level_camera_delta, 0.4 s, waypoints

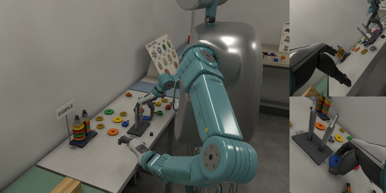R -3 690 1175, -1 99 -16, -98 2 21, 47, tips 15 14 124, 21 74 126, 4 77 125. L -57 628 782, -41 77 49, 49 64 -59, 96, tips 15 12 123, 21 -106 124, 4 -106 125. Base. Camera 710, 0 44 90, 100 0 0

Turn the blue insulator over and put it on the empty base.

R484383502518496502485t500505500i500496500m500499500 B500500500
